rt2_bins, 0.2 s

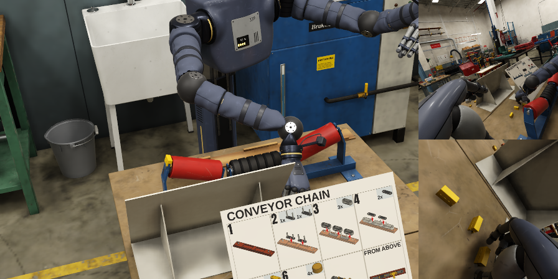R 694 -311 20, -9 -26 -96, 95 -32 0, 30, tips 15 15 124, 15 79 126, 6 43 74, -10 40 66, -22 39 60. L 656 161 336, -9 -62 -78, -50 71 -50, 96, tips 15 12 123, 21 -106 124, 4 -106 125, -13 -107 122, -28 -104 102. Camera 1650 -1204 1079, -71 47 -53, 58 81 -7

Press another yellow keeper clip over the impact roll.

0 127 128 129 128 128 128 173 128 128 128 128 128 128 128 128 128 128 128 128 128 128 128 128 128 128 128 128 128 0 128 128 128 128 128 128 128 128 128 128 128 128 128 128 128
